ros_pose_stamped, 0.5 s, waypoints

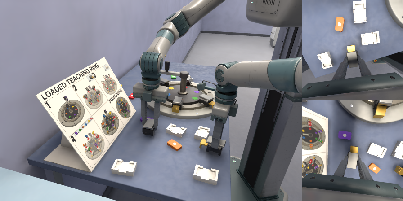R 598 119 55, 1 0 -100, -88 48 -1, 38. L 381 276 58, 0 0 -100, -61 -79 0, 38. Base. Camera 730 850 546, -16 -87 -46, -98 17 1
right_pose: {position: {x: 0.5983, y: 0.1193, z: 0.0547}, orientation: {x: -0.509, y: 0.861, z: -0.003, w: 0.001}}
right_gripper: {position: 0.0380}
left_pose: {position: {x: 0.3808, y: 0.2760, z: 0.0576}, orientation: {x: -0.947, y: 0.321, z: -0.001, w: 0.001}}
left_gripper: {position: 0.0380}
base: {forward: 0.0000, left: 0.0000, turn_left: 0.000}

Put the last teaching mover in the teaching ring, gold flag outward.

right_pose: {position: {x: 0.5593, y: -0.0144, z: 0.1015}, orientation: {x: -0.841, y: 0.541, z: 0.000, w: -0.001}}
right_gripper: {position: 0.0289}
left_pose: {position: {x: 0.3403, y: 0.1665, z: 0.1410}, orientation: {x: -0.993, y: -0.119, z: -0.001, w: 0.000}}
left_gripper: {position: 0.0288}
